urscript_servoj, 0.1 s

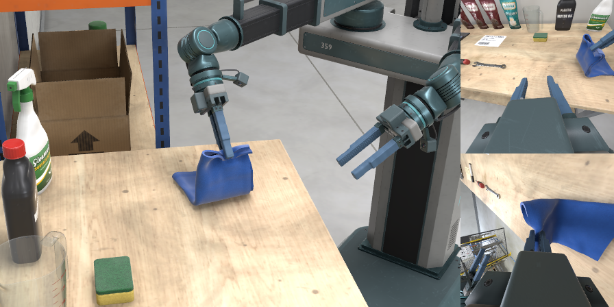R joints 8 104 123 39 -74 18, 756 -119 1013, 35 57 -75, -39 -64 -66, 8. L joints 9 56 62 46 -50 -58, 736 147 1066, 73 -44 -53, -52 -85 0, 42. Torso joints 703. Camera 1898 641 1786, -73 -48 -49, -56 83 2
servoj([0.1344, 0.104, 0.123, 0.6823, -1.2988, 0.3148]) # right
rq_move(229) # right
servoj([0.1590, 0.056, 0.062, 0.8094, -0.8649, -1.0204]) # left
rq_move(122) # left
set_torso([0.703])

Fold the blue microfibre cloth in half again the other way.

servoj([0.1571, 0.102, 0.120, 0.7188, -1.3073, 0.2914]) # right
rq_move(240) # right
